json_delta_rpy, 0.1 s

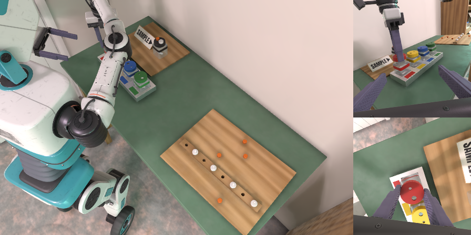R 550 59 108, 0 0 -100, 61 -80 0, 55. L 444 202 118, 33 -92 -21, -94 -33 0, 128. Base. Camera -199 -640 996, 48 23 -84, 43 -90 0

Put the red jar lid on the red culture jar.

{"right": {"position": {"x": -0.2, "y": -0.3, "z": -2.4}, "grip": 0.39}}
